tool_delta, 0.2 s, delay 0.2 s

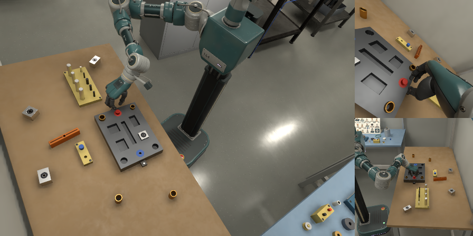R -79 900 643, 0 100 -2, -78 -2 -63, 16, tips 14 31 124, 23 61 125, 6 62 126, -10 42 57, -22 41 52. Base. Camera 980, 18 81 55, 98 -21 0

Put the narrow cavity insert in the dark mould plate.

R413481490501499532523t501489500i501513500m500512500r500498508l501499506 B500500500
